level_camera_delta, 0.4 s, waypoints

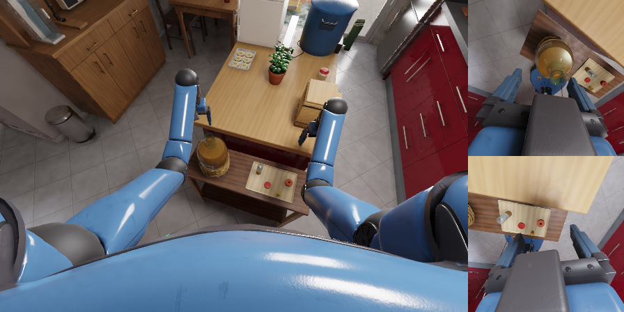R 365 708 457, 0 100 0, 100 0 4, 94. L -162 642 522, 0 100 0, 100 0 4, 94. Camera 1752, 0 88 47, 100 0 0

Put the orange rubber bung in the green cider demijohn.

R498503496500499500493 L498500497502502499500
